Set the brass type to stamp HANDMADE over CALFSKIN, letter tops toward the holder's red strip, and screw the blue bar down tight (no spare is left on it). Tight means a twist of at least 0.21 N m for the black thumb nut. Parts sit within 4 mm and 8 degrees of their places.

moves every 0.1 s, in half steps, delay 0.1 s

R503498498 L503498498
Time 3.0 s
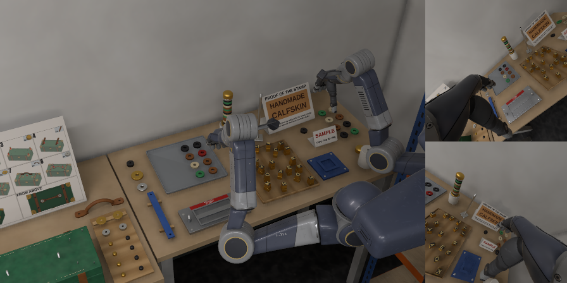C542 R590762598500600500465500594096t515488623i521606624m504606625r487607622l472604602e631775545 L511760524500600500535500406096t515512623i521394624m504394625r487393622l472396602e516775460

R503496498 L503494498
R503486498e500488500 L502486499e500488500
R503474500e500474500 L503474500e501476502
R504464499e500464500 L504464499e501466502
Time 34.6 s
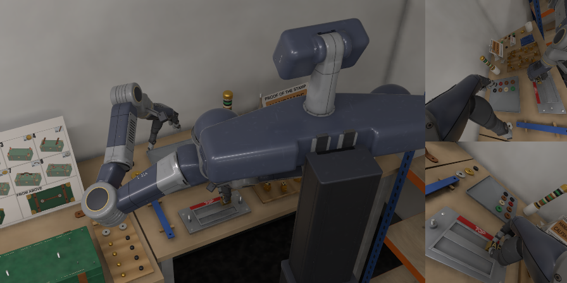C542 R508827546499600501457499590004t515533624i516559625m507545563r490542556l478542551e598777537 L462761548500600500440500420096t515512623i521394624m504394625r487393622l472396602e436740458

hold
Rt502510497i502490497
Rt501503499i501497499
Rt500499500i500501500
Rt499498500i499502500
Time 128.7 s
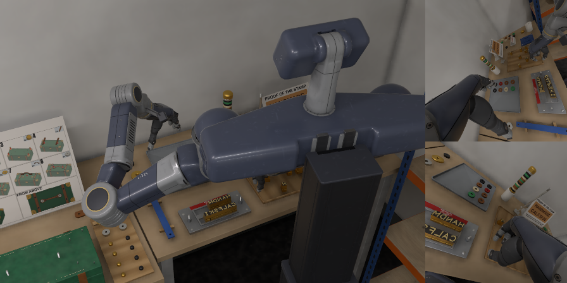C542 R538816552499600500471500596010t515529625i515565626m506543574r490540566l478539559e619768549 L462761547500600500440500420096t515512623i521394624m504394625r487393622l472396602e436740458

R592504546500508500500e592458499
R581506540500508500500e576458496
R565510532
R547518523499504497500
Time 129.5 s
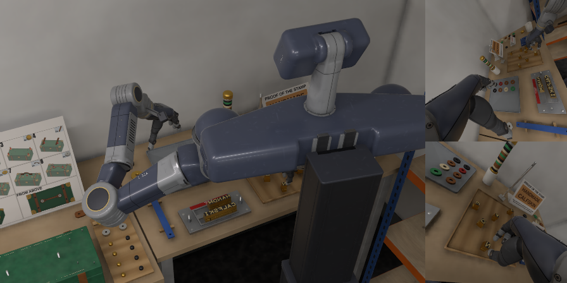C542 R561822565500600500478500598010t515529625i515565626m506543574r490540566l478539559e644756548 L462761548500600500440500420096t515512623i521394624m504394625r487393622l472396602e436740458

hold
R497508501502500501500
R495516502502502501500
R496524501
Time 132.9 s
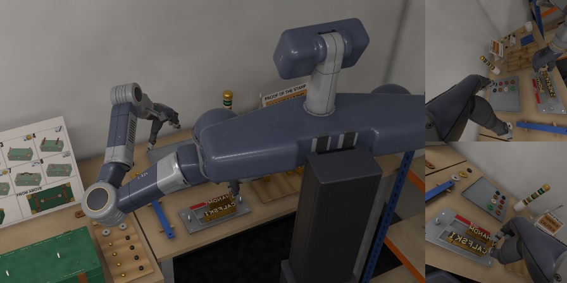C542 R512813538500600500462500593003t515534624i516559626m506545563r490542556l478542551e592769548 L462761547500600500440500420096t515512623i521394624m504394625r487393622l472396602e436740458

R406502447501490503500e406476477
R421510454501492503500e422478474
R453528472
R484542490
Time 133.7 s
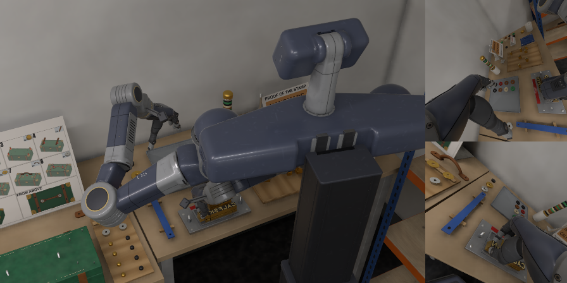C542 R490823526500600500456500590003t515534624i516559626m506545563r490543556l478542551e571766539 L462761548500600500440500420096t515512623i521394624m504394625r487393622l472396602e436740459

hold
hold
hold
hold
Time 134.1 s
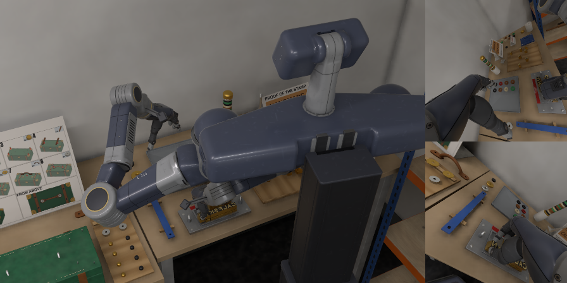C542 R489824526500600500456500590003t515534624i516559626m506545563r490543556l478542551e571767539 L462761547500600500440500420096t515512623i521394624m504394625r487393622l472396602e436740458

R506500500501500503500
R512500502
R512502502502500501500
R506506500
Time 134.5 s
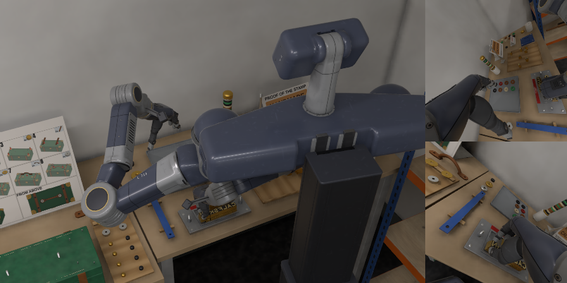C542 R491824527499600501456499590003t515534624i516559626m506545563r490543556l478542551e573767539 L462761547500600500440500420096t515512623i521394624m504394625r487393622l472396602e436740458

R502510501
R502510501
R503508499
hold
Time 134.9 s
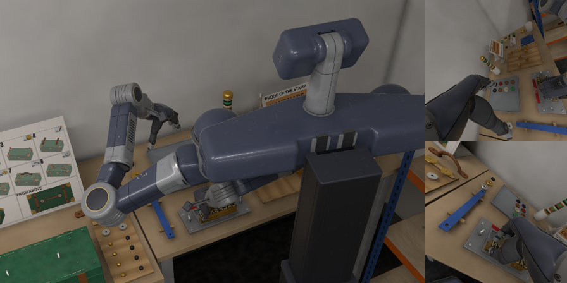C542 R491827527499600501456499590003t515534624i516559626m506545563r490543556l478542551e573768539 L462761547500600500440500420096t515512623i521394624m504394625r487393622l472396602e436740458

R503500499
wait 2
Rt501511497i502489497
Rt500503499i500497499
Rt500499500i500501500
Rt500498500i500502500
Rt500497500i500503500
Rt500496500i499504500
hold
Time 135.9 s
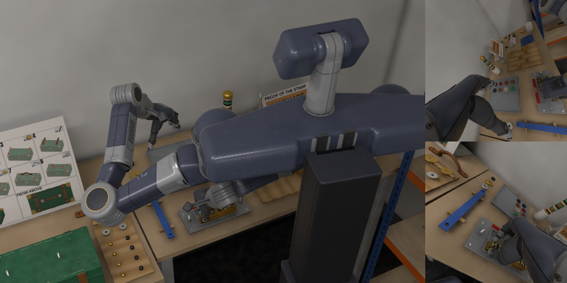C542 R491827527499600501456499590007t515531625i516562626m506545563r490543556l478542551e573768539 L462761547500600500440500420096t515512623i521394624m504394625r487393622l472396602e436740458

Rt500499500m500500503r500498504l501498502
Rm500499504l500499503
Rm500499508r500498507l501498506
Rr500500504l500500504
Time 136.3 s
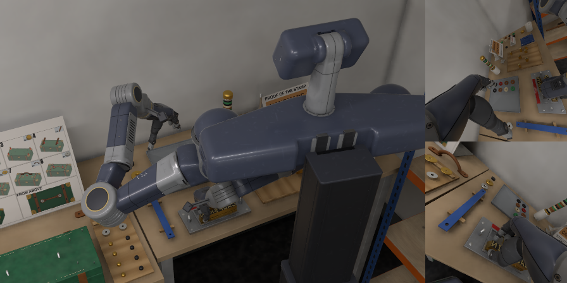C542 R491827527499600501456499590011t515529625i515565626m507544565r490541558l478540553e573768539 L462761547500600500440500420096t515512623i521394624m504394625r487393622l472396602e436740458

Rr500500504l500500502
R503494499m500501503l500500502
R503474499m500500502r500500502e496490511
R507456505498500499500m500500502r500500502
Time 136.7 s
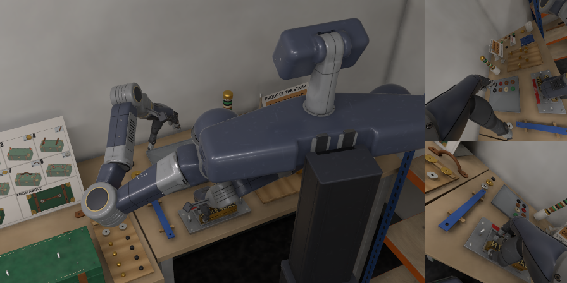C542 R491827527499600501456499590011t515529625i515565626m507543571r490541563l478540557e573768539 L462761547500600500440500420096t515512623i521394624m504394625r487393622l472396602e436740458

R528454527499500496500m500500502l501500501
R549464552502502494500r500499501
R568478571503502492500r500499501l501500501e564502536
R578488579503504491500l500499501e574500535
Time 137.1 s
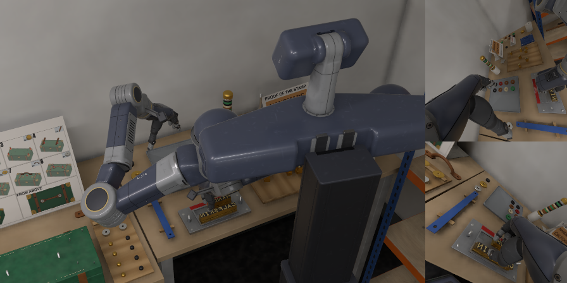C542 R496818533501600501456499590011t515529625i515565626m507543574r490541565l479540559e578767544 L462761547500600500440500420096t515512623i521394624m504394625r487393622l472396602e436740458

R581492582506504489500e576500530
R581494582507504488500e573496526
R581496582505504487500e570492523
R580498584505506487500e569488521
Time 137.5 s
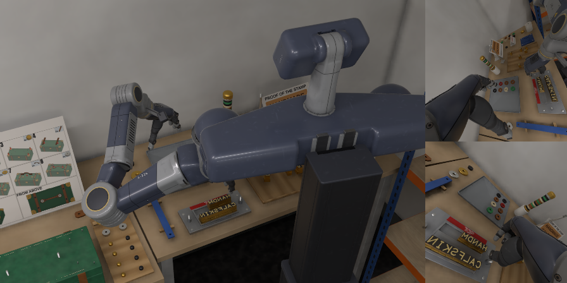C542 R513816551509600505458500591011t515529625i515565626m507544574r490540566l478539560e595767551 L462761548500600500440500420096t515512623i521394624m504394625r487393622l472396602e436740458

R580498584507506488500e565486519
R580498584507504488500e562482516
R578498583505504487500e561480513
R577500581505504487500e558478510
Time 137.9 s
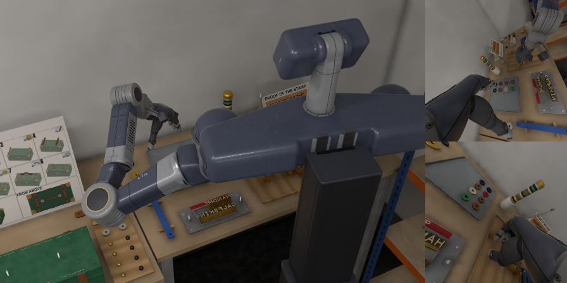C542 R531816570518598508462500592011t515529625i515565626m507544574r490540566l478539560e610764555 L462761547500600500440500420096t515512623i521394624m504394625r487393622l472396602e436740458

R572502573503504491500e553480506
R564506564503502492500e547482504
R553510553504502495500e538486501
R541514540503502497500
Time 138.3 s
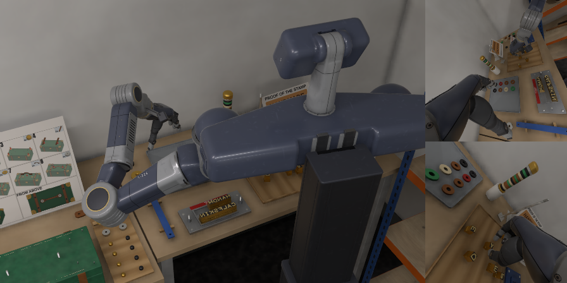C542 R546816586526596510464500593011t515529625i515565626m507544574r490540566l478539560e622760556 L462761548500600500440500420096t515512623i521394624m504394625r487393622l472396602e436740458

R522522523
R508526507
R503516499
hold
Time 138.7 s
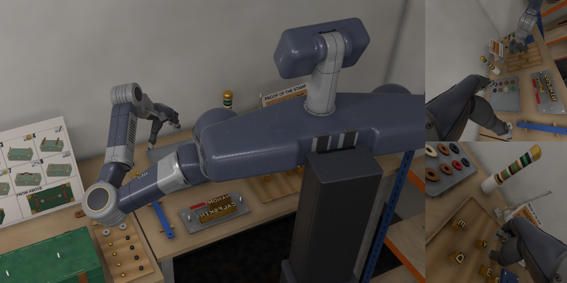C542 R552821592527596511464500593011t515529625i515565626m507544574r490540566l478539560e625759555 L462761548500600500440500420096t515512623i521394624m504394625r487393622l472396602e436740458

hold
R497508497
R494516498499502497500
R496524499
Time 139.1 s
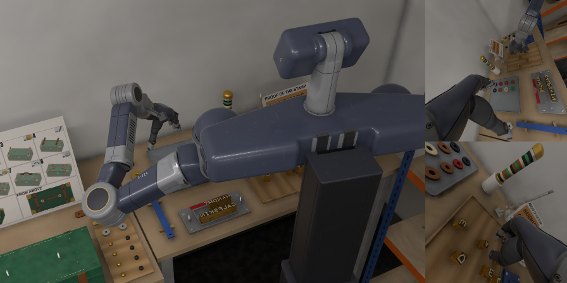C542 R551822592527596511464500593011t515529625i515565626m507544574r490540566l478539560e625760555 L462761547500600500440500420096t515512623i521394624m504394625r487393622l472396602e436740458

R499526497
R501522498
R503514499
hold
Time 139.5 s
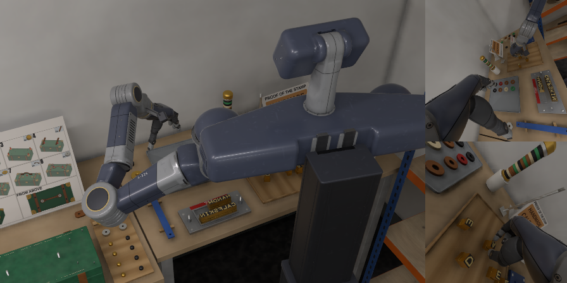C542 R550828592529595510465501594011t515529625i515565626m507544574r490540566l478539560e623762554 L462761548500600500440500420096t515512623i521394624m504394625r487393622l472396602e436740458

R503502499
hold
hold
Rt500505500i501494500
Rt500506500i501493500
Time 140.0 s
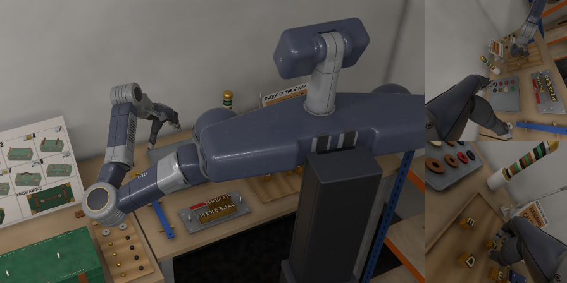C542 R551829592529595510465500594011t515529625i515565626m507544574r490540566l478539560e623762554 L462761548500600500440500420096t515512623i521394624m504394625r487393622l472396602e436740458

Ri501493500
hold
Rt500506498i501492497r500500499
Rt501511496i502487495m500500497r500500497l501501498
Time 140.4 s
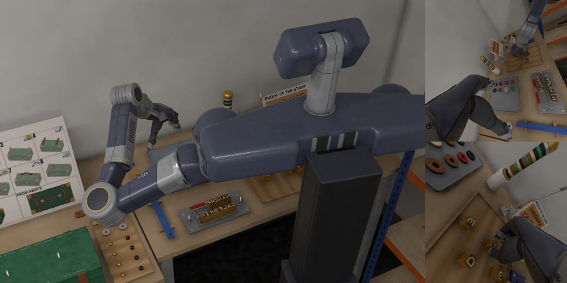C542 R551829592528595510465500594005t515533625i515561627m507544574r490540566l478539560e623762554 L462761547500600500440500420096t515512623i521394624m504394625r487393622l472396602e436740458

Rt502516495i503484494
Rt502516495m500500497r500500497l501501497
R503492499m500500497r500500497
R503472499502500501500m500500497l501500498e505488510
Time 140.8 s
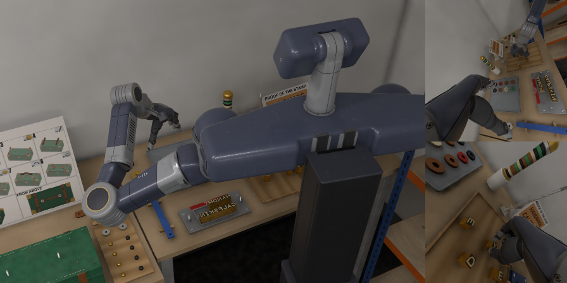C542 R551829592528595510465501594003t515533625i516559626m507544571r490540563l479540557e623762554 L462761548500600500440500420096t515512623i521394624m504394625r487393622l472396602e436740458

R501446498502498501500m500500497r500500497l500500498e509480516
R494420498500484500500e520468522
R484402496500466500500m500500497r500501497l500500498e526454528
R460400494500442500500e523440536
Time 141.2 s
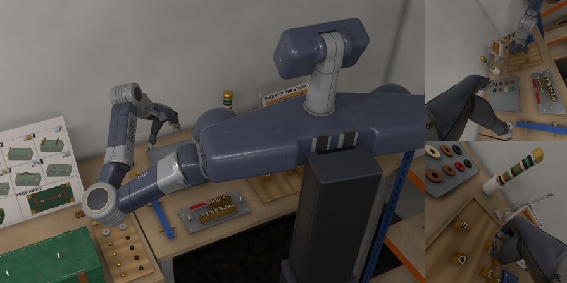C542 R550818592527595512461500592003t515533624i517559626m507544568r490540560l479540555e625758557 L462761548500600500440500420096t515512623i521394624m504394625r487393622l472396602e436740458

R433410486500422500500m500500497r500501497l500501498e513430541
R418428479500410500500e502426541
R415446471500406500500m500500497r500501498l500501498e493426538
R417460464499406502500e483428534
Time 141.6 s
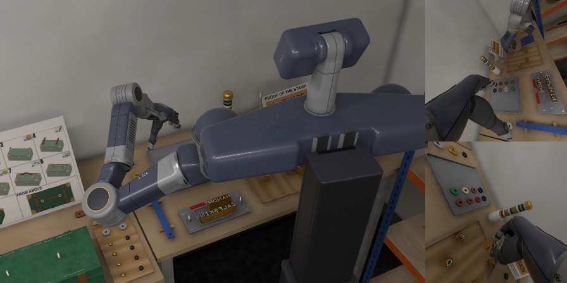C542 R537799590518595525419500559003t515533624i517559626m507544565r490541557l478541553e628744565 L462761547500600500440500420096t515512623i521394624m504394625r487393622l472396602e436740458

R423470460499406502500e473426533
R434480459499414502500m500501499r500502499l500501499e466432528
R443486463499426502500e461454520
R450490463499430502500
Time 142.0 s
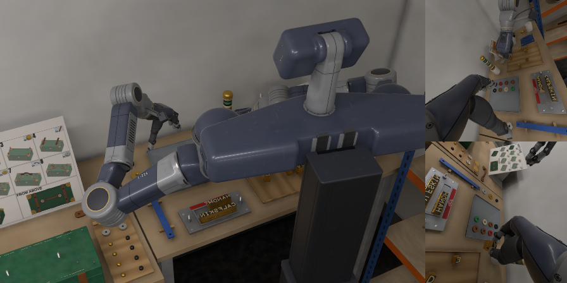C542 R519793582499595531400501494003t515533624i517559626m507544563r490542556l478541551e622728572 L462761548500600500440500420096t515512623i521394624m504394625r487393622l472396602e436740458

R452494457499428502500
R453498453499426502500
R454502445499420502500
R453508434500412500500
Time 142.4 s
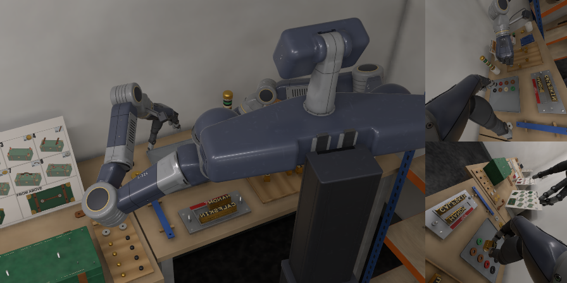C542 R508791573483595525417500444004t515533624i517559626m507545562r490543556l478542551e612729574 L462761547500600500440500420096t515512623i521394624m504394625r487393622l472396602e436740458

R453516424500406500500e394526487
R458524417500406500500e382514481
R465538415500406500500t503515495e377512469
R472552411500406500500e373514452
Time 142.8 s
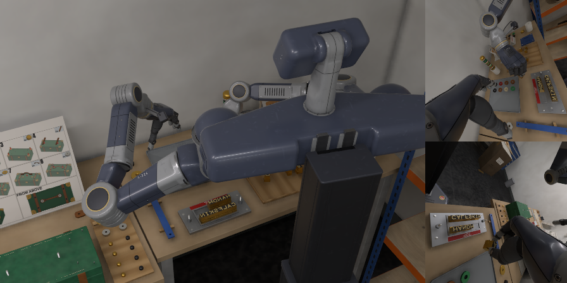C542 R497795557472595509471500404004t515533624i517559626m507545562r490543556l478542551e591735571 L462761548500600500440500420096t515512623i521394624m504394625r487393622l472396602e436740458

R481568423502416501500e379516441
R489580441502428501500e392520429
R500582466500450500500e418524432
R505574487500474500500e446524442
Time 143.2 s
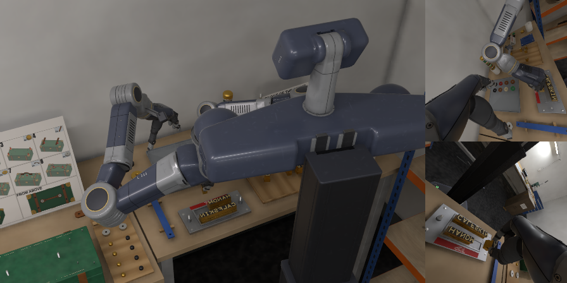C542 R492810540472596490533500406003t516534624i517559626m507545562r490543556l478542551e566739558 L462761547500600500440500420096t515512623i521394624m504394625r487393622l472396602e436740458

R508560501502490501500e468520459
R509544503
R506524502
hold
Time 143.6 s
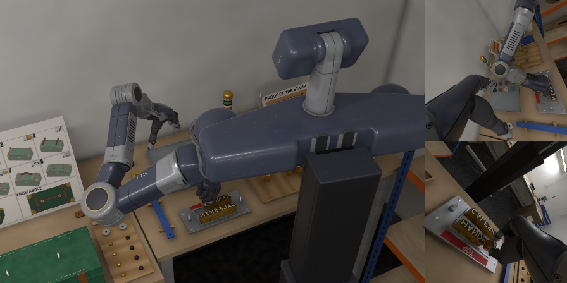C542 R493823539473595487545500411003t516534624i517559626m507545562r490543556l478542551e558744549 L462761548500600500440500420096t515512623i521394624m504394625r487393622l472396602e436740458

R503498499
hold
hold
hold
R504498499499502502500
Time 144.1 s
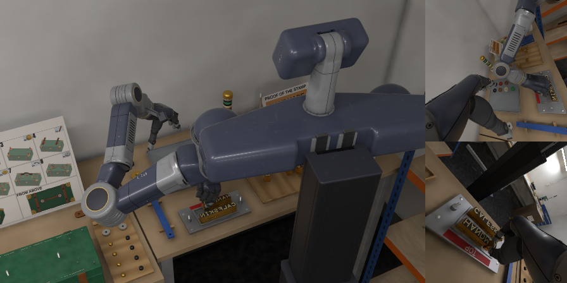C542 R493825539473596487545500411003t516534624i517559626m507545562r490543556l478542551e557744548 L462761547500600500440500420096t515512623i521394624m504394625r487393622l472396602e436740458

R508500501495504502500
R510504502
R507508498
R503508497
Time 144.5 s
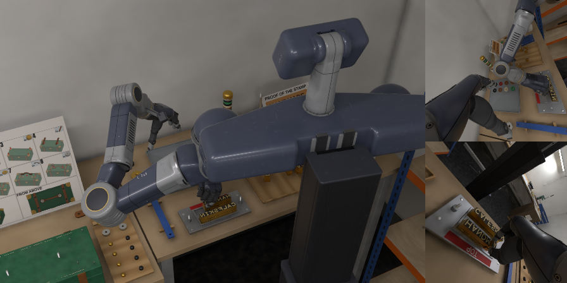C542 R493825539472595485543499410003t516534624i517559626m507545562r490543556l478542551e559745549 L462761548500600500440500420096t515512623i521394624m504394625r487393622l472396602e436740458

R503508499
R504506499
hold
hold
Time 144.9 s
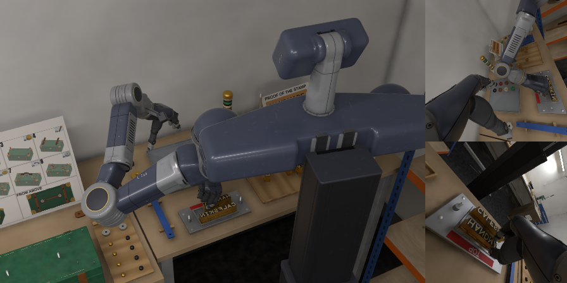C542 R493827539472595485543498410003t516534624i517559626m507545562r490543556l478542551e557746547 L462761547500600500440500420096t515512623i521394624m504394625r487393622l472396602e436740458

Rt501508498i500493498
Rt501500500i500499500
Rt500498500i500501500
R503500497t500497500i500502500
Rt500496500i500504500
hold
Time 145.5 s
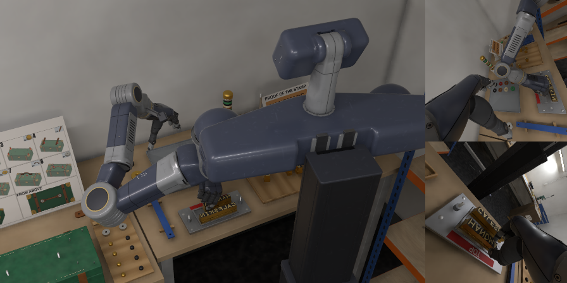C542 R494827539472595485543499410007t516531625i516561626m507545562r490543556l478542551e557746547 L462761547500600500440500420096t515512623i521394624m504394625r487393622l472396602e436740458

Rt500498500i500503500m500500502r500499502l500499501
Rm500499507r500498504l500498504
Ri499501499m500499508r500496505l501497504
Rm499499507r500498506l501499505
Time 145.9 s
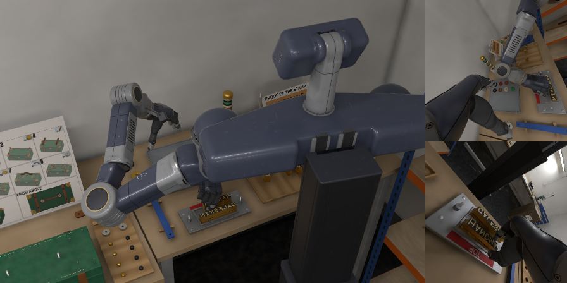C542 R494827539472595485543499410011t516529624i516565626m507544566r490542558l478540553e557746547 L462761547500600500440500420096t515512623i521394624m504394625r487393622l472396602e436740458

Rm499501504
Rm500500502l500500503
R503486499i500499500m500500502r500500502
R503464497502500501500m500500502r500500502l500500502
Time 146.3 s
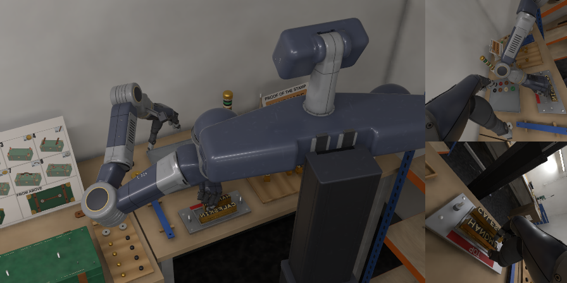C542 R494827539472595485543499410011t516528624i515566625m506544572r490540563l478539557e557746547 L462761547500600500440500420096t515512623i521394624m504394625r487393622l472396602e436740458

R513446511504512501500r500500502
R528438534502532501500m500500502r500500502e586484574
R547450553500554500500l501500501e618492572
R566470564500574500500e648506562
